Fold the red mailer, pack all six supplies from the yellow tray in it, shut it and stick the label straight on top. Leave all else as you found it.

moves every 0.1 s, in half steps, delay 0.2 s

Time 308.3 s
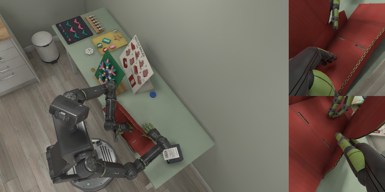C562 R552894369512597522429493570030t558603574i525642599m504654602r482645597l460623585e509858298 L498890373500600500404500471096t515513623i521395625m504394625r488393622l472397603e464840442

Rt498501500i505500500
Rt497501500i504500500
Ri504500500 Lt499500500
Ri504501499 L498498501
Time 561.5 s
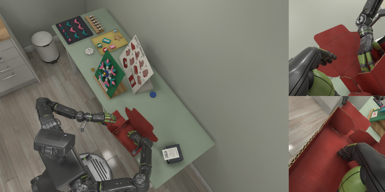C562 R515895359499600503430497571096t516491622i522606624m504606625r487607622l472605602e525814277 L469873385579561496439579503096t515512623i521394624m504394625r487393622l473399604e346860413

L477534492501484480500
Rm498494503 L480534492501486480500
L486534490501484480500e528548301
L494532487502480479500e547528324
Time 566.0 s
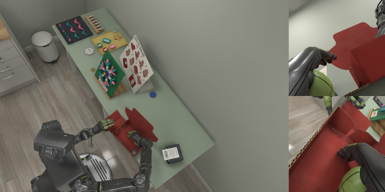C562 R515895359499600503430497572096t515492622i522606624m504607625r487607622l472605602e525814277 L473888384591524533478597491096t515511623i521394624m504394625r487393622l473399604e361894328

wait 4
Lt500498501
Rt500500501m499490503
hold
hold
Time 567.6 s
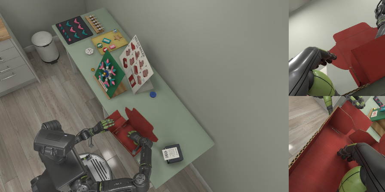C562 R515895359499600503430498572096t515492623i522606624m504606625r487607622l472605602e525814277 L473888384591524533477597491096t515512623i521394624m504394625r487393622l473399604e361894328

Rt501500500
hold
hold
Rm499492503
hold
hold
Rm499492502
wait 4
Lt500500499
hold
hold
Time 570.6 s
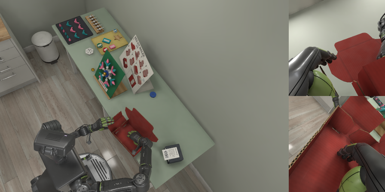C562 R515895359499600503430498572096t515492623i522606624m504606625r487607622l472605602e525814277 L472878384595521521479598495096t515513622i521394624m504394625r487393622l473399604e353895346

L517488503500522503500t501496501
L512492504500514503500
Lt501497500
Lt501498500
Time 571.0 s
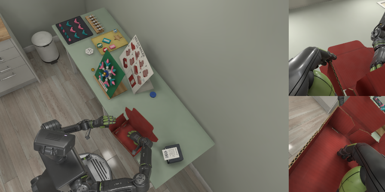C562 R515895359499600503431497572096t516491623i522606624m504606625r487607622l472605602e525814277 L475874383597523502477597499096t514510623i521394624m504394625r487393622l473399604e351894365

Lt501498500
hold
Rm498493502 L503498500t502498501
hold
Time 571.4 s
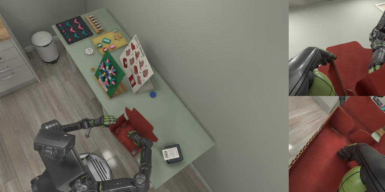C562 R515895359499600503431497572096t516491623i522606624m504606625r487607622l472605602e525814277 L476874383597524500476597500096t514510622i521394624m504394625r487393622l473399604e352893369

hold
hold
Lt502496501
Lt502497501
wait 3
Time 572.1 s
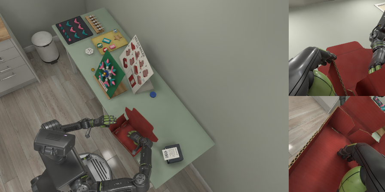C562 R515895359499600503430497572096t516491623i522606624m504606625r487607622l472605602e525814277 L476874384597524500476597500096t515511623i521394624m504394625r487393622l473398604e352893369

hold
Rm498494502
hold
hold
Rt501500499
Rt501500500
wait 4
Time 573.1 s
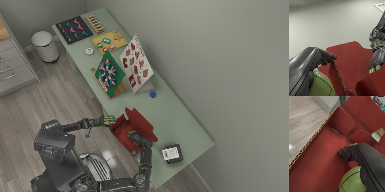C562 R515895359499600503430498572096t516491623i522606624m504606625r487607622l472605602e525814277 L476874384597524500476597500096t515511623i521394624m504394625r487393622l472398603e352893369

hold
Lt502497500
hold
Rm498494503 Lt502498500
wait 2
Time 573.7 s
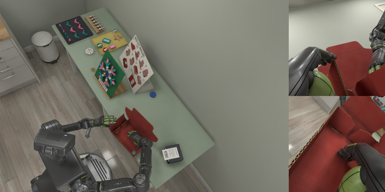C562 R515895359499600503430498572096t516491623i522606624m504606625r487607622l472605602e525814277 L476874384597524500476597500096t516509623i521394624m504394625r487393622l472397603e352893369

hold
hold
hold
hold
hold
Rm498494502
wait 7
L507498500500506503500
Rm497495502 L513494501501514504500
Rm498495501 L520492503500522507500
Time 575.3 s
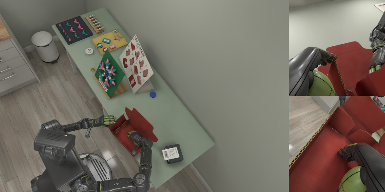C562 R515895359499600503430497572096t516491623i522606624m504606625r487607622l472605602e525814277 L476874383597524500476597500096t516510622i521394624m504394625r487393622l472397603e352893369

L522490504501526509500
L525488504503528510500
Rm498495502 L527488503503530510500t500498501
R504522495 L527490500503530510500t499498501
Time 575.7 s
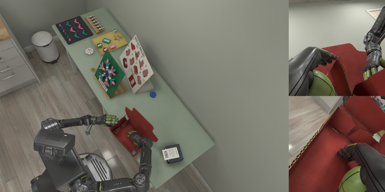C562 R515895359499600503430498572096t516491623i522606624m504606625r487607622l472605602e525814277 L479873383595529486472596505096t517510622i521394624m504394625r487393622l472397603e354889385

L526492499503530510500t499497501
L525494497503528510500t499496501
L525494497505528511500t498496501
Rm498495503 L525494497505528511500
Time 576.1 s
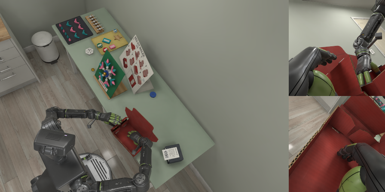C562 R515895359499600502430498572096t516491623i522606624m504606625r487607622l472605602e525814277 L484871382587537466466593513096t517512622i521394624m504394625r487393622l472397603e361879404

L523494498505528511500
L521494495507528510500
L520494491509528509500
L516494491506524508500t498497500
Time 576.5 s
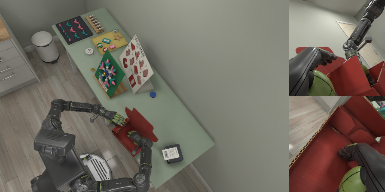C562 R515895359499600502430498572096t516491623i522606624m504607625r487607622l472605602e525814277 L488870381574545450462589524096t516511623i521394624m504394625r487393622l472397603e371870416

L513494494503516505500
L507496495501508502500
Lt499497501
hold
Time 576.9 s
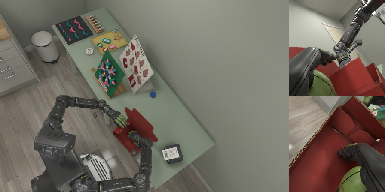C562 R515895359499600503430498572096t517491623i522606624m504607625r487607622l472605602e525814277 L490869379562551441463586535096t515510623i521394624m504394625r487393622l472397603e380864422

Rt499500500 Lt500497501
hold
Lt501498501
Lt501498500
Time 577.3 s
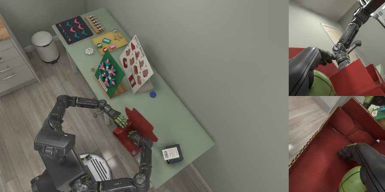C562 R515895359499600503430498572096t517491623i522606624m504607625r487607622l472605602e525814277 L490869379562551440463586535096t514509623i521394624m504394625r487393622l472397603e380864422

hold
Lt501498500
Lt501497501
hold
Lt501497501
hold
Rm497494503 Lt502498501
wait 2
Lt502499500
Rt499501500
Rm498494502
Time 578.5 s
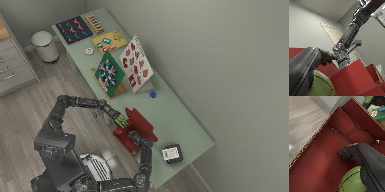C562 R515895359499600503430497572096t516491623i522606624m504606626r487607622l472605602e525814276 L490869379562551440463586535096t516509623i521394624m504394625r487393622l472397603e380864422

hold
hold
Lt501498500
Rm497494502
Lt501498501
hold
hold
Rt499501500
Lt500499500
Rt498501500m498494502
hold
Rm498494501
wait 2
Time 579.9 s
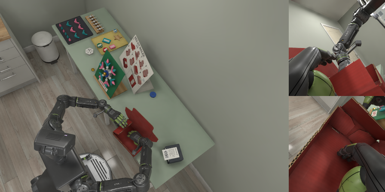C562 R515895359499600503430497572096t516491623i522606624m504607625r487607622l472605602e525814276 L490869379562551440463586535096t516509623i521394624m504394625r487393622l472397603e380864422

hold
Rm498494503
hold
hold
Rm498493503
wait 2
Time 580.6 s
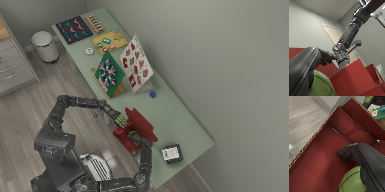C562 R515895359499600502430498572096t516491623i522606624m504607625r487607622l472605602e525814277 L490869379562551440463586535096t516509623i521394624m504394625r487393622l472397603e380864422

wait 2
L503502500501500502500t500496501i500503501m500503500r500504500l500501501
L501506502505502504500t500493503i500505501m500506500r500506500l500504502
Rm498493503 L501510502506502505500t500491502i500503501m501500500r500505500l500503501
L502512503507502507500t499489501m500499500
L502514503507502507500t499491500i500501500m500499500r500502500
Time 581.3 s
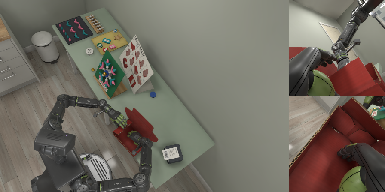C562 R515895359499600503431498572096t516491623i522606624m504607625r487607622l472605602e525814277 L490870379560554441462584538092t516505625i521399625m504398625r487398622l472400604e380863422

L502512503507504507500t499494500l500500501
L501512502509504509500t499495500i500502501m500503500r500503500l500501501
L501510502510502510500t499495500i500502501m500504500r500503500l500503502
Rt500501500 L503510498512500514500i500503501r500503500
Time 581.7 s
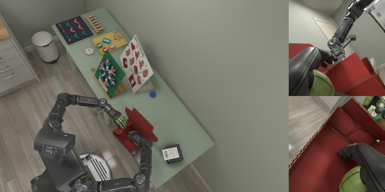C562 R515895359499600503431497572096t515491623i522606624m504607625r487607622l472605602e525814276 L490873380556561443458580543083t516496625i521400626m504397625r487400622l472400604e381860424

L505510497516500516500t500497500i500504500m500503500r500503500l500503501
L505510494516500516500t500497500l500502501
L507512495516500516500t500497500i500502500m500502500r500502500
L505512494516500516500t500497500i500502500m500502500r500502500l500502501
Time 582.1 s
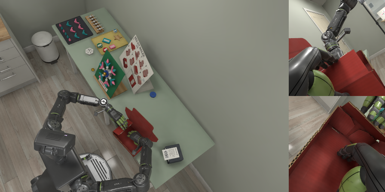C562 R515895359499600503430497572096t515492622i522606624m504607625r487607622l472605602e525814276 L490876380549571450450570551074t515492625i521403626m504401625r487404622l472404606e383855427

L507512495516500516500i500503500m500503500r500502500
L507512495516500516500t500497499i500503500r500502500
L505512494515500514500i500503500m500502500r500502500l500501501
Rt501500500 L505514494514500512500t500497499i500504500m500503500r500503500l500502501
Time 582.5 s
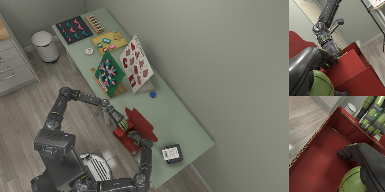C562 R515895359499600503430497572096t515492622i522606624m504607625r487607622l472605602e525814276 L491879380539582459443557559070t515489625i521405626m504403625r488406622l472406607e387848429

Rm497492502 L505516497511500512500t500496500i500504500m500504500r500504500l500503501
L503514498509500509500t500496500i500504500m500504500l500502501
L502510499506500505500t500495500i500504500m500504500r500503500l500502501
Li500504500
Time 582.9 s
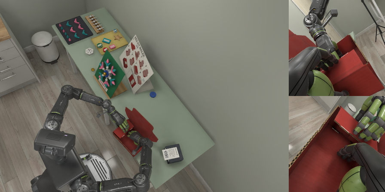C562 R515895359499600503430497572096t515491622i522606624m504607625r487607622l472605602e525814276 L491882379532589466438546563065t515487624i521407626m504406625r488410622l472409609e391842431

Lt500496500i500504500m500503500r500502500l500502500
Lt500495500i500504500m500503500r500502500l500502500
Lr500502500
Lt500495500m500503500r500502500l499499499
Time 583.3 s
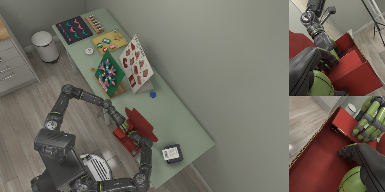C562 R515895359499600503430497572096t515491622i522606624m504606625r487607622l472605602e525814277 L491883379530590468437544564061t515485624i521410625m504408625r488413622l473413610e392841431

Li500503500
Rm498493503
hold
hold
Lt500495499
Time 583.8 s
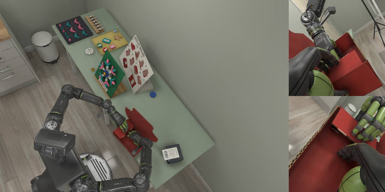C562 R515895359499600503430497572096t515491622i522606624m504606625r487607622l472605602e525814277 L491883379530590468437544564059t515485624i521411625m504410625r488415622l473417611e392841431

hold
hold
Lt500495500
Rm498493502
hold
Rt501501500
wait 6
Rm497493502
hold
hold
hold
hold
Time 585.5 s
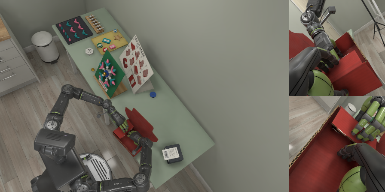C562 R515895359499600503430497572096t516492622i522606624m504607625r487607622l472605602e525814277 L491883379530590468437544564059t515484624i521411625m504410625r488415622l473416611e392841431

hold
hold
hold
hold
hold
Rm498493503
hold
hold
hold
hold
Rt501500500
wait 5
L502504496501500502500l500498499
Rt502500500 L502508496502500503500
Rm497493502 L504512495505500504500
L505516497506502505500
L504516495509502509500
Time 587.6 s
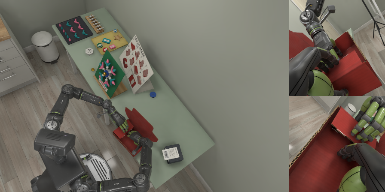C562 R515895359499600503430497572096t516491622i522606624m504606625r487607622l472605602e525814276 L491884379529591469437542565058t515484624i521411625m504410625r488415622l474416611e393840431

L504516495511500512500
L504516495512500514500t501494499i500504500m500502500r500503500l499499498
Rt500501501 L502516496515500514500
L500514497515500514500m500503500
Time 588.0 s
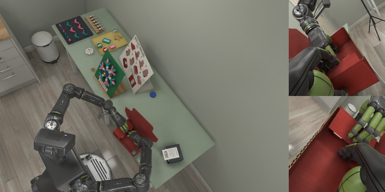C562 R515895359499600503430497572096t517491622i522606624m504606625r487607622l472605602e525814276 L491886379524594475434534567056t515483624i521412625m504411625r488415622l474417611e396838431

L500510497515500514500t501495500i500503500m500503500l499500499
L500510497511500512500t500495500
L500506497509500509500i500503500m500502500r500501500l500502500
Lt500495500m500502500
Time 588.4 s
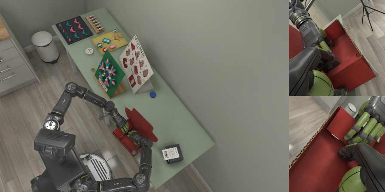C562 R515895359499600503430498572096t517492623i522606624m504606625r487607622l472605602e525814277 L491889379514598486432520570050t515480623i521415625m504414625r488418622l473416609e401832431

Rt499500500 Li500503501m500503500l500502500
Lt501493499i500504500r500501500
Lt501492499i500505500m500503500l500502500
Lt501490498r500501500
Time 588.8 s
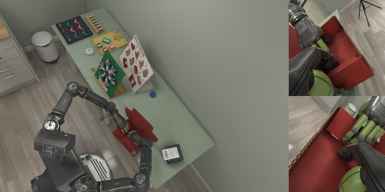C562 R515895359499600502430498572096t517492623i522606624m504606625r487607622l472605602e525814277 L491889380511599489431515571046t515478624i521417625m504416625r488418622l473418609e403831431

L502502499t501489498i500505500m500503500r500502500
Rm498494503 Lt501488498i500506500l500501500
Lt501487497i500506499m500504499r500502500
Lt501486497i500507499m500504499r500502500l500502500
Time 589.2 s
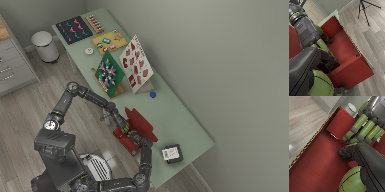C562 R515895359499600502430498572096t517492623i522606624m504606625r487607622l472605602e525814277 L491890380511599490431515571043t515476624i521419625m504418625r488420622l473420609e403831431

L502500496t501485496i500507499m500504499r500502500
Rm498494502 Lt501483496i500507500r500502500l500502500
Rt499500500 Lt501482496m500503500r500503500
Li500507499m500503500l500502500
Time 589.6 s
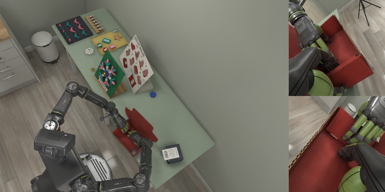C562 R515895359499600503430497572096t517492623i522606624m504606626r487607622l472605602e525814276 L490890380510599490431515571037t515474623i521423625m504422625r488422622l473422609e403831431

Rt498501500 Lt501485496i500505499r500503500
Lt501491498i500501500m499500500
Rm498495502 Lt500494499i500498500m500498500
Lt500497499i500498500r500501500
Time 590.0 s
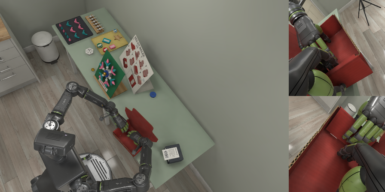C562 R515895359499600503430497572096t516491623i522606624m504606625r487607622l472605602e525814276 L490890380510599490431514571032t515472623i521426625m504425625r488425622l473424609e402830431

Rm498495502 Lt500498500i500498500
Lt500498500m500499501
Rm498495502
Li500501500
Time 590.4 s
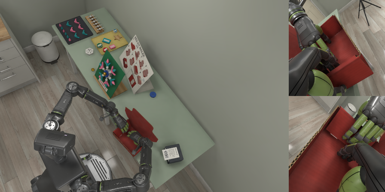C562 R515895359499600503431497572096t516492623i522606624m504606625r487607622l472605602e525814276 L490890380510599490431515571038t515475624i521423625m504423625r488426622l473424609e403830431

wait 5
Lt500496500i500499500
hold
hold
Lt500497499m500499500
Lt500498499
hold
Lt500495499i500501500m500500499
Lt501491499i500503500m500502500
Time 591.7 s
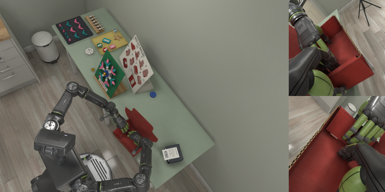C562 R515895359499600502431498572096t516492623i522606624m504607625r487607622l472605602e525814277 L491890380511599490431515571041t515478624i521422625m504421626r488426622l473424609e403830431

Lt501487497i500505499m500503499r500502500
Lt501487497
Lt501489498
Lt500493499i500501500
Lt500495500i500499501m500499501
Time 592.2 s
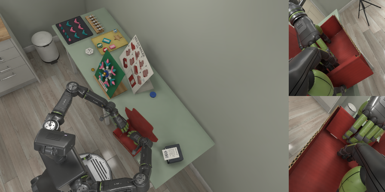C562 R515895359499600502431498572096t516492623i522606624m504606625r487607622l472605602e525814277 L490890380510599490431515571036t515475624i521425625m504424624r488427622l473424609e403831431

Lt500496500
Lt500497499i500499500r500501500
Lm500499500
Lt500498500i500499500
